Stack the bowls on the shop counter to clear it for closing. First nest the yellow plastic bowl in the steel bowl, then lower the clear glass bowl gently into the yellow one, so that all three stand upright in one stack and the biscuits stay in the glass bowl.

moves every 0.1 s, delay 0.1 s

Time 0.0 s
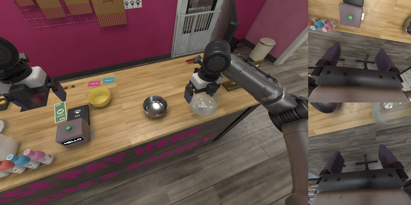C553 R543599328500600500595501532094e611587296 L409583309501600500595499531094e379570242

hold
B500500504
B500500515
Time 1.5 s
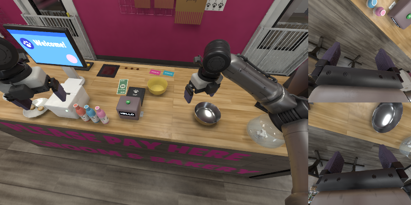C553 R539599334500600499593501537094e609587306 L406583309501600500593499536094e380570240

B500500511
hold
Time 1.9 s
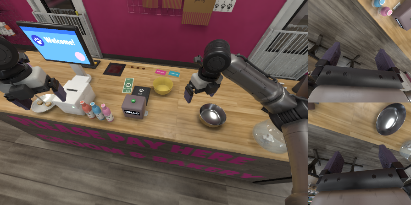C553 R544599334500600500595500533094e612587302 L410583314501600500595499532094e380570246

hold
R498502503500502500500
R497505508500505501500e499496501
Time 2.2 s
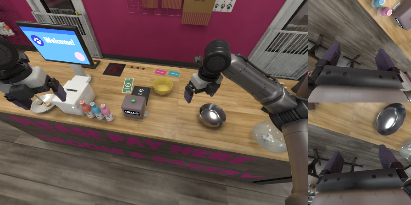C553 R543599334500600500595501533094e612587303 L410583314501600500595499532094e380570246

R494509514500510501500e499493502
R493511519501513501493e497491504
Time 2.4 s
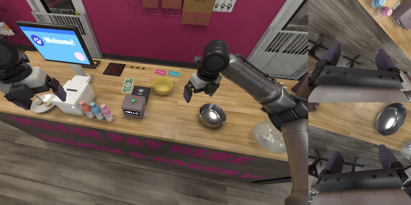C553 R543600335499600499595501530094e611587303 L410583314501600500595499532094e380570246

R491515524501516502500e495491505
R491517527501518502486e494490505
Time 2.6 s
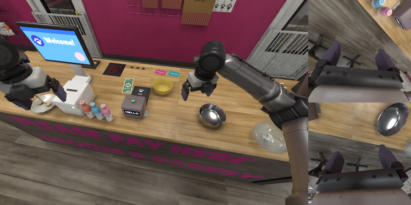C553 R541603340498600500598502518094e610584304 L410584314501600500595499532094e380571246

R490518528501518502500
R489518528501518502488
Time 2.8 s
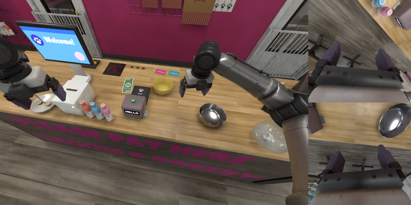C554 R539603342497600501600503509084e609580302 L409580310501600500594499533094e380568242

R489519528501518502500
R490518529501519503493
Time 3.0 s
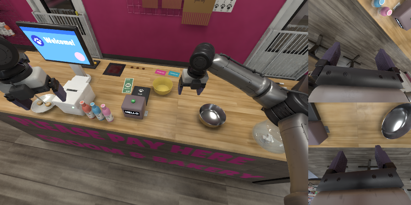C553 R538610351496600502600504496072e607584306 L410583314501600500595499532094e380570246

R490518529501519502500
R489518529501519502493
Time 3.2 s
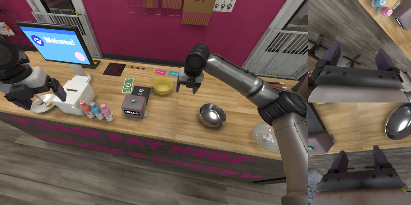C553 R536614358494600503598506479065e601586308 L410583314501600500595499532094e380570246

R489519528501518502500e480505507
R490518529501518502494
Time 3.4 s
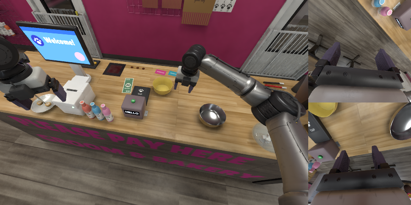C553 R533618364494600504594507466058e597588310 L410583314501600500595499532094e380570246

R490518529502519502500
R489518527501519502493
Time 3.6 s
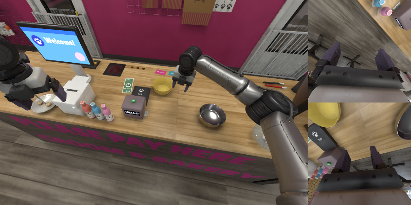C553 R532622370493600505589509455052e592589311 L410584314501600500595499532094e380571246

R489519527501519502500
R489520528501518503500
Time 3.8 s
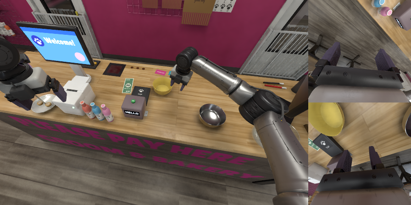C553 R530625374493600507583510446045e590590312 L410584314501600500595499532094e380571246

R489524528502518502500
R489527527502518502500
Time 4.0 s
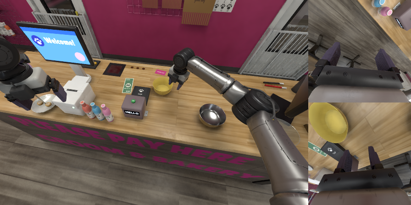C553 R528629380492599508576511435045e584591313 L410584314501600500595499532094e380571246

R489531525501516502500
R491532521501513502503
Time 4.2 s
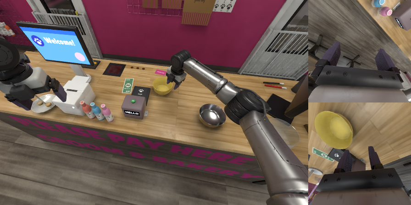C553 R526634385492599510567513427045e578592314 L410584314501600500595499532094e380571246

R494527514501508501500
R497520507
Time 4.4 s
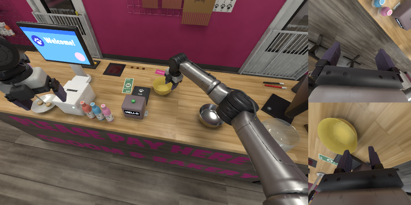C553 R525640390491599511559514420045e571594314 L410584314501600500595499532094e380571246

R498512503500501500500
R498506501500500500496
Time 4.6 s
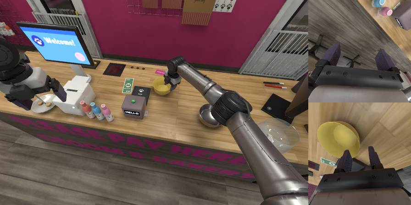C553 R524645391491599512556514419048e567595314 L410584314501600500595499532094e380571246

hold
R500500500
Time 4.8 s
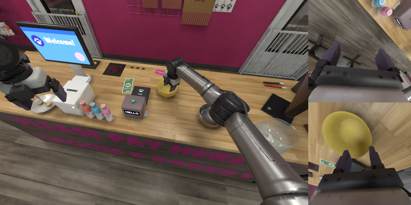C553 R523646392491599512556514419048e566596314 L410584314501600500595499532094e380571246

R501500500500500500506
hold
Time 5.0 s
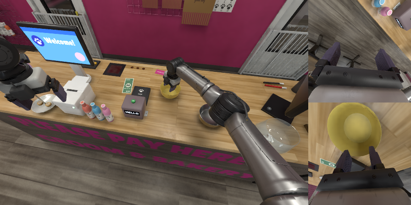C553 R524646392491599512556514419046e566596314 L410584314501600500595499532094e380571246

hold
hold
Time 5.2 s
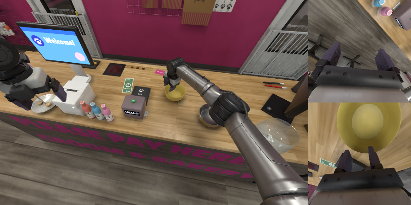C553 R524646392491599512556514419044e566596314 L410584314501600500595499532094e380571246

hold
R508500495
R516500490
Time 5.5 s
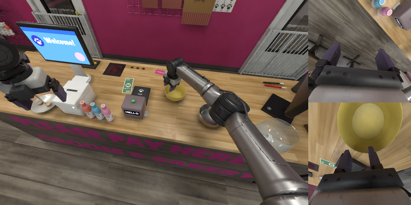C553 R524646392491599512556514419044e568596314 L410584314501600500595499532094e380571246

R529501483e545505494
R534501478
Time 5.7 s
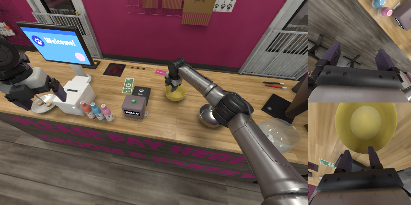C553 R528646389492599512556515419044e576597313 L410584314501600500595499532094e381571246

R535501478
R529501481
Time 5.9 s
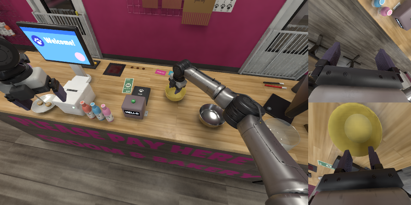C553 R535646384492599512556515419044e587598310 L410584314501600500595499532094e380571246

R519500488
R510500493
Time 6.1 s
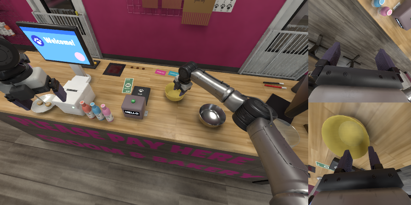C553 R540646382492599512556515419044e590599309 L410584314501600500595499532094e380571246

R503500498
hold
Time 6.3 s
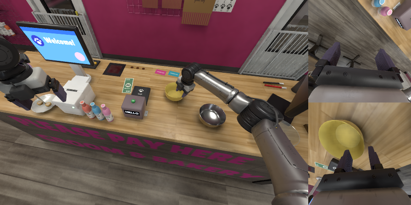C553 R542646380491599512556515419044e594599308 L410584314501600500595499532094e380571246

R501500500
hold
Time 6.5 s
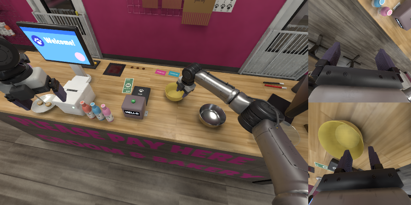C553 R542647380491599512556515419044e594599308 L410584314501600500595499532094e380571246

R501501500
R501506498500500499500
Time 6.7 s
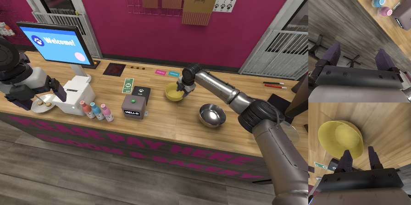C553 R543646380491599512556514419044e594599308 L410584314501600500595499532094e380571246

R502511496500500499492
R502518497
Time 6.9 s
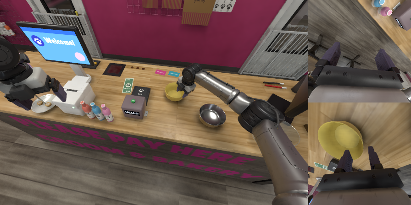C553 R543648379492599512556514419044e594600307 L410584314501600500595499532094e380571246

R501522500500500500484
R499519501
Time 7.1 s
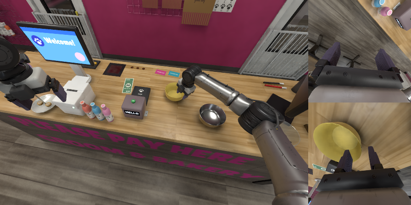C553 R543652379492599512556514419044e594602307 L410584314501600500595499532094e380571246

R499512501
R500505501
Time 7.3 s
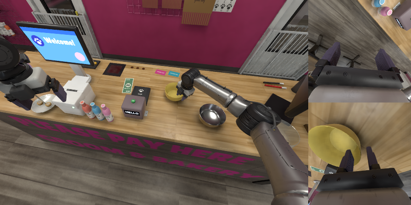C553 R543655379492599511556514419028e593603307 L410584314501600500595499532094e380571246

hold
hold
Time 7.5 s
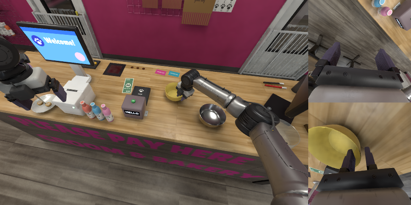C553 R543656379492599512556514419028e593603307 L410584314501600500595499532094e380571246

R499500500500500500472
hold
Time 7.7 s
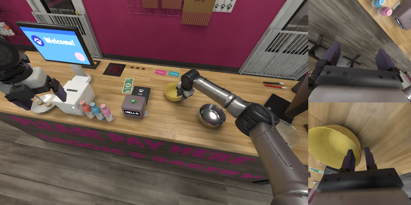C553 R543656379492599512556514419028e593603307 L410584314501600500595499532094e380571246

R500500500
hold
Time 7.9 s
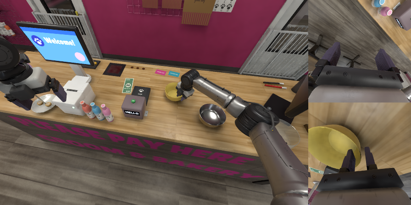C553 R543656379492599512556514419022e593603307 L410584314501600500595499532094e380571246

hold
hold
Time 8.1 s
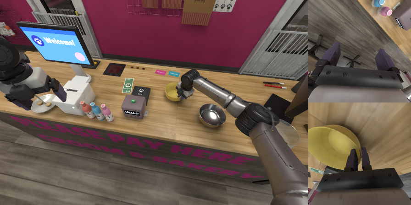C553 R543656379492599512556514419008e593603307 L410584314501600500595499532094e380571246

hold
hold
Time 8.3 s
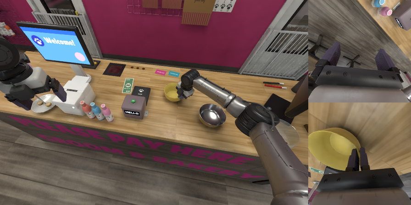C553 R543656379492599512556514419007e593603307 L410584314501600500595499532094e380571246

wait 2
R500494500
R500486500
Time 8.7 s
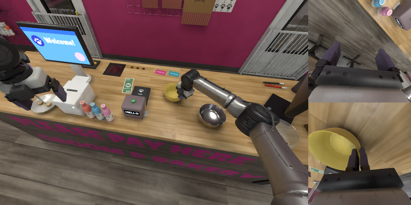C553 R543656379492599512556514419007e593603307 L410584314501600500595499532094e380571246

R500475500
R502469498e510485502
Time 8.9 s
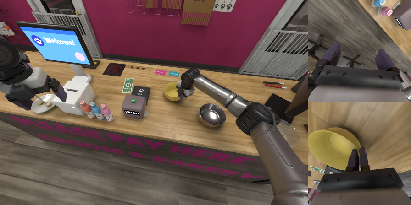C553 R543651379493599511556514419007e594601307 L410584314501600500595499532094e380571246

R506467495
R510470492
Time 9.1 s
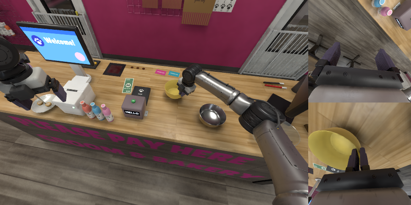C553 R544646379493599512556514419007e595600307 L410584314501600500595499532094e380571246

R510478492
R506487494
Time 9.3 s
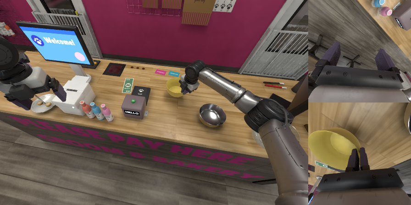C553 R546640377492599512556514419007e598597307 L410583314501600500595499532094e380570246

R503494496
hold
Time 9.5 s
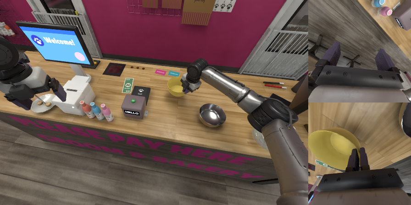C553 R547638376492599512556514419007e601595306 L410583314501600500595499532094e380570246

hold
hold
R504499496501501500500
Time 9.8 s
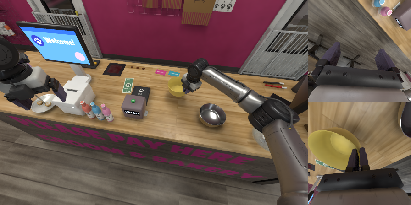C553 R547638375492599511556514419007e601595306 L410583314501600500595499532094e380570246

R510499490501502500500
R519498482500503500500
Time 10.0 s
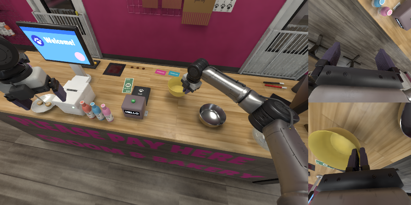C553 R548638374493599512556514418007e604595305 L410583314501600500595499532094e380570246

R524497475500504501500
R529497469500506501500
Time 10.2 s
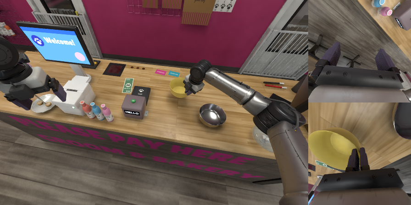C553 R552637370493599512554514417007e610595301 L410583314501600500595499532094e380570246

R533498466500506501500
R536498464500506500500e542488471
